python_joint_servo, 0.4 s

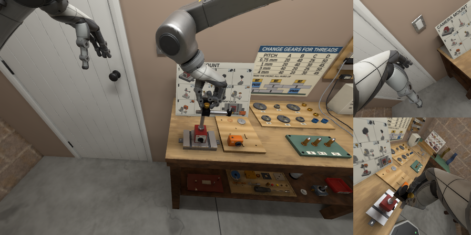R joints 131 38 -112 92 -66 100 -35, 526 -78 229, 0 0 -100, 13 -99 0, 15, tips 16 35 135, 26 65 136, 7 67 136, -11 43 71. L joints 75 68 -24 119 80 -110 58, 585 292 354, 0 0 -100, -100 0 0, 104, tips 9 10 133, 25 -112 135, 7 -113 135, -11 -113 131. Torso joints 646. Base. Camera 140 6 485, 77 4 -64, 5 -100 0
right.servo_j([2.282, 0.658, -1.950, 1.611, -1.146, 1.742, -0.606])
right.gripper.move(0.015)
right.move_thumb(0.016, 0.035, 0.135)
right.move_index(0.026, 0.065, 0.136)
right.move_middle(0.007, 0.067, 0.136)
right.move_ring(-0.011, 0.043, 0.071)
left.servo_j([1.301, 1.194, -0.422, 2.073, 1.391, -1.912, 1.019])
left.gripper.move(0.104)
left.move_thumb(0.009, 0.010, 0.133)
left.move_index(0.025, -0.112, 0.135)
left.move_middle(0.007, -0.113, 0.135)
left.move_ring(-0.011, -0.113, 0.131)
torso.move(0.646)
base.move(0.000, 0.000, 0.000)

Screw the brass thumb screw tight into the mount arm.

right.servo_j([2.217, 0.600, -2.075, 1.382, -0.763, 1.866, -0.072])
right.gripper.move(0.000)
right.move_thumb(0.017, 0.043, 0.132)
right.move_index(0.025, 0.060, 0.134)
right.move_middle(0.007, 0.062, 0.134)
right.move_ring(-0.011, 0.043, 0.067)
left.servo_j([1.300, 1.194, -0.422, 2.074, 1.391, -1.912, 1.020])
